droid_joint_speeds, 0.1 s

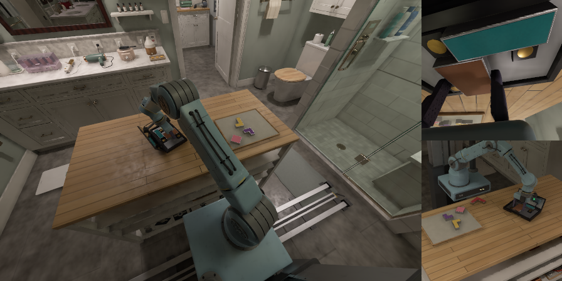R joints -18 49 4 80 -37 62 88, 643 170 35, 8 -22 -97, 94 33 0, 62. Torso joints 510. Camera 11 156 633, 60 -24 -77, -38 -93 0

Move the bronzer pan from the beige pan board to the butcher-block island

[0.00, 0.00, 0.00, 0.00, 0.00, 0.00, 0.00, 0.06, 0.000]
